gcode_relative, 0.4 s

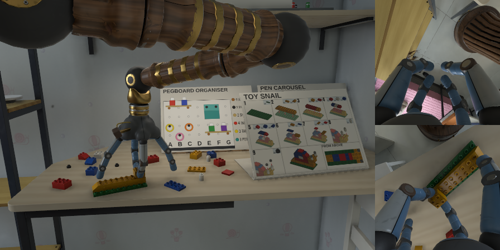R 531 -196 46, -4 6 -100, 85 53 0, 24, tips 0 -21 177, 116 0 177, 0 23 177, -116 0 177. L 386 428 295, 0 0 -100, 0 -100 0, 30, tips 0 25 178, 25 0 178, 0 -25 178, -25 0 178. Camera -227 -487 374, 96 17 -23, 17 -99 -2

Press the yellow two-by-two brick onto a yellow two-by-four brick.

T1 G91 G1 X0.7 Y0.3 Z10.6 A0.0 B0.0 C0.0 S9.8
T2 G91 G1 X0.4 Y0.0 Z-0.2 A0.0 B0.0 C0.0 S29.9
